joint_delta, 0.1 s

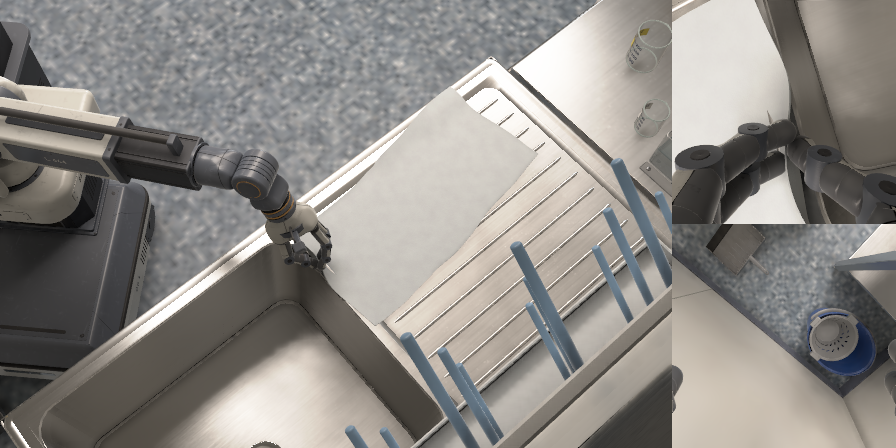R joints -18 109 225 0 -109 -72, 629 23 1023, 0 0 -100, 0 100 0, 126, tips 0 -75 146, 12 74 147, -12 74 147. L joints 79 100 118 9 -72 34, 211 797 932, 23 43 -87, 43 -85 -31, 0, tips 0 11 145, 12 -1 146, -12 -5 147. Torso joints 548. Camera 808 888 2418, -41 -4 -91, -9 100 0

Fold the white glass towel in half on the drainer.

L478505488464514441500t500494497i500504498m500506498
